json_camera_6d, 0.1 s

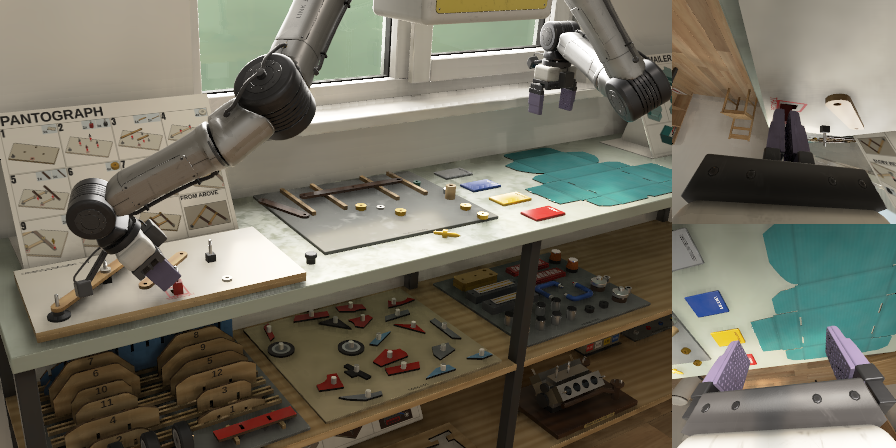R 539 -294 1833, -2 93 38, 87 -17 47, 94. L -281 88 1212, 53 65 55, -44 -35 83, 5. Base. Camera 600, 2 -93 -38
{"right": {"position": [0.539, -0.294, 1.833], "rotation": [-0.500, -0.335, 0.799, 0.866, -0.171, 0.470], "gripper": 0.094}, "left": {"position": [-0.281, 0.088, 1.212], "rotation": [-0.725, 0.681, -0.102, -0.442, -0.347, 0.827], "gripper": 0.005}, "base": [0.000, 0.000, 0.000]}

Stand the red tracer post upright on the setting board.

{"right": {"position": [0.540, -0.294, 1.833], "rotation": [-0.500, -0.335, 0.799, 0.866, -0.171, 0.470], "gripper": 0.094}, "left": {"position": [-0.282, 0.089, 1.214], "rotation": [-0.730, 0.676, -0.105, -0.442, -0.350, 0.826], "gripper": 0.001}, "base": [0.000, 0.000, 0.000]}
